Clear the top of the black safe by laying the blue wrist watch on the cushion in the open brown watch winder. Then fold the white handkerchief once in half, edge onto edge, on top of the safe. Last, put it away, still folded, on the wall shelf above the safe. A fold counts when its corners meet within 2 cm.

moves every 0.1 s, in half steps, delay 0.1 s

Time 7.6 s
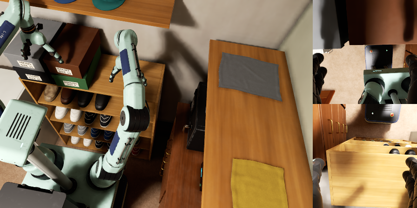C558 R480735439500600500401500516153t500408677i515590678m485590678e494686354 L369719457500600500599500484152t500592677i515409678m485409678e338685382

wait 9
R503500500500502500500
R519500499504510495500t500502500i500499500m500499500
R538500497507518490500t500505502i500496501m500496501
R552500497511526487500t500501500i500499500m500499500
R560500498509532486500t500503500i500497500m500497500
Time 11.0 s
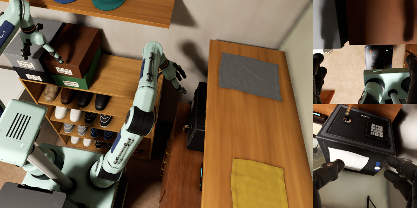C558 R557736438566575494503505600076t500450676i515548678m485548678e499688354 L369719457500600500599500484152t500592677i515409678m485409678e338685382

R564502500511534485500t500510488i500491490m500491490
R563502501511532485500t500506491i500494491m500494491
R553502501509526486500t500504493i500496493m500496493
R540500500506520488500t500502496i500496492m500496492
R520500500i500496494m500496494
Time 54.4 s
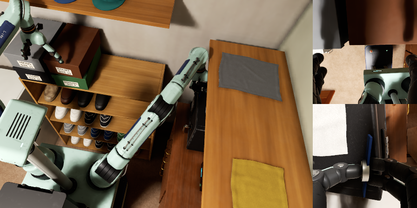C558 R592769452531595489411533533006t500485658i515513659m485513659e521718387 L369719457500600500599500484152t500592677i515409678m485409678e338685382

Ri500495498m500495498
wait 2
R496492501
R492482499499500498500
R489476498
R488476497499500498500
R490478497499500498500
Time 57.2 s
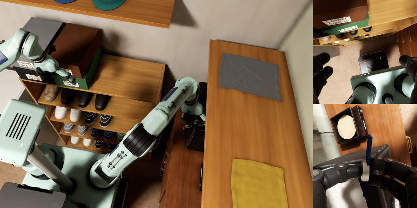C558 R574761387536591479422542547006t500485658i515513659m485513659e499686332 L399715423510597524594498467131t500578677i515424678m485424678e324683361

R490522405497528500500 L578490468518514491500t500494500i500511500m500511500
R493526416497532500500t500508495m500495499e477496479 L574490468520514493500t500494500i500511500m500511500
R494530425499532498500 L572492469520514493500t500494500i500504500m500504500
R496528431499530498500 L563492474517512493500t500493500i500504500m500504500
R496524441498526501500 L553494478512510493500t500492500i500504500m500504500
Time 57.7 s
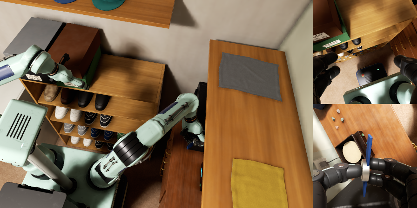C558 R572768361530590468440544567006t500485658i515513659m485513660e491684321 L421712414520590540589500455107t500567677i515437678m485437678e328682361

R498518454498520501500 L541496485511508495500t500491500
R497512470500514500500 L530496490506504495500t500492500i500505500m500505500
R497506482500508500500 L512498493503502498500t500499500i500504500m500504500
L502498496502502499500t500500499
L500500500t500500499
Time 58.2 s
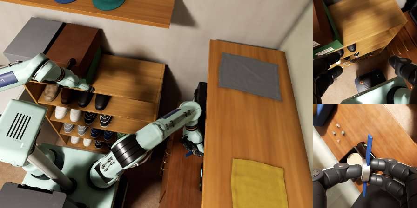C558 R571771354525590465447543573006t500485658i515513659m485513660e490684320 L427712412524587544587500451093t500559677i515443678m485443678e330682361

Lt500501500
Lt500495500i500505500m500505500
R500506500e501506502 L498508501t500498500i500501500m500501500e499506498
R500520500e501520502 L498520501t500495500i500503500m500503500e499520498
R500536500e501534502 L500534500t500501500i500498500m500498500e500536500
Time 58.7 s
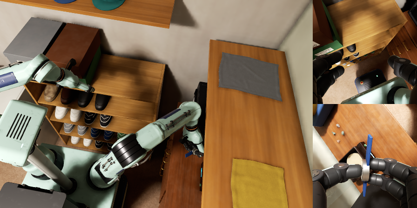C558 R571773354525590465447543573006t500485658i515513659m485513660e491684320 L427713412524587544587500451088t500556677i515446678m485446678e330682360

R500548500e501542502 L500546500t500501500e497542500
R498552501e502542503 L500554500e496544498
R498546501e501542502 L500548500e497542500
R500540500e500542500 L500542500e500542500
R500538500e500542500 L498540501e500542500
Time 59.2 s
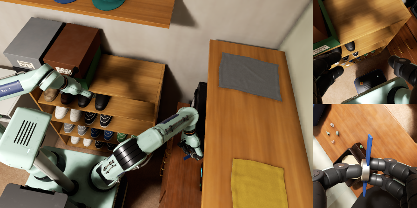C558 R571786354525590465447544573006t500485658i515513659m485513660e491697321 L427726412524587544587500451090t500557677i515445678m485445678e329695360

R500542500e500542500 L500542500e500542500
R500540500i500495499m500495498e500542500 L498540501e500542500
R500542500e500542500 L500542500e500542500
R500540500e500542500 L500540500e500542500
R500538500e500542500 L500538500e500542500
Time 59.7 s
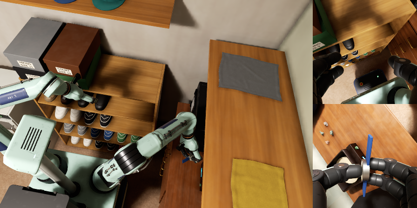C558 R571796354525590465447544573006t500485658i515513660m485513660e491706321 L427736412524587544587500451090t500557677i515445678m485445678e329704360

R500528500e498542497 L500530500e503542500
R500516500e498528497 L500518500e504528502
hold
hold
hold
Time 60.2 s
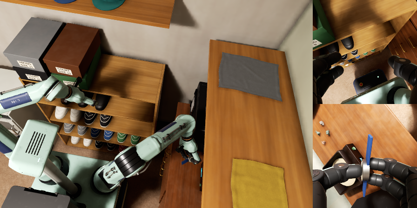C558 R571801354526590465447544573006t500485658i515513660m485513660e490714320 L428741412525587544587500451090t500557677i515445678m485445678e330712361

hold
R502500499
R515502494
R533506488
R555510480 L500500500
R570512473501500502500
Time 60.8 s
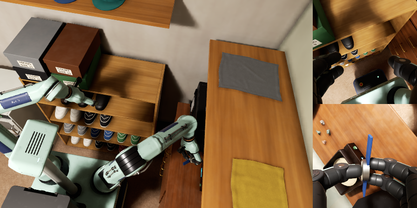C558 R576802352525590465447543573006t500485658i515513660m485513660e493714323 L427741412525587544587500451090t500557677i515445678m485445678e330712361

R576512469503500500500
R578512468503500500500
R579512469503500500500
R580514471
R581514468503498500500
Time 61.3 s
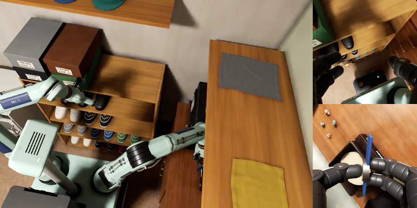C558 R594805345523591466447541574006t500485658i515513660m485513660e502717329 L427741412525587544587500451090t500557677i515445678m485445678e330712360

R578514468
R571518472502500499500
R563522478502500499500
R556528481
R550532480
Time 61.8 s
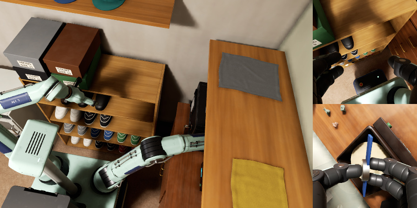C558 R614810338522592468446539575006t500485658i515513660m485513660e515724338 L428741412525587544587500451090t500557677i515445678m485445678e330712360

R543536484
R536536488
R526536491
R516534495
R506532498
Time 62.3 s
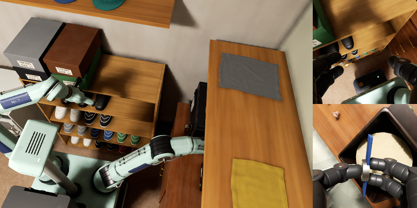C558 R625819334522592468446539575006t500485658i515513660m485513660e525731342 L428741412525587544587500451090t500557677i515445678m485445678e330712360

R500532500
R500530500
R500526500
R498516501
hold
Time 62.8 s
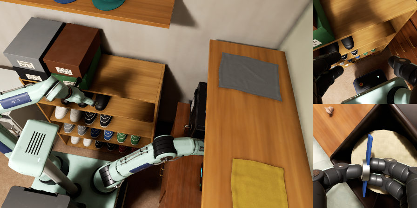C558 R626828333523592468446539575006t500485658i515513660m485513660e527733343 L428741412524587544587500451090t500557677i515445678m485445678e330712361

hold
R500498500
R500500500
R500504500
R500508500
R500512500
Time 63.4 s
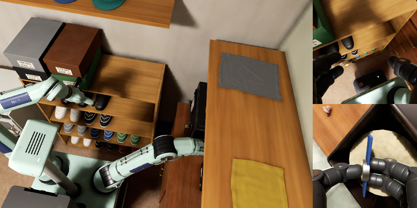C558 R625829333523592468446539575006t500485658i515513660m485513660e527733343 L427741412524587544587500451090t500557677i515445678m485445678e330712361

R500512500
R500510500
R500510500
R499510498
R500498500t500509494
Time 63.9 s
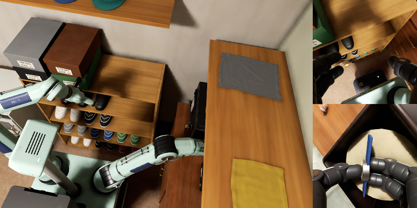C558 R626832333523592468446539575005t500485658i515513660m485513660e528734344 L427741412525587544587500451090t500557677i515445678m485445678e330712361

R500498500
hold
hold
hold
hold
R498500501503500500500t500508495m500496499
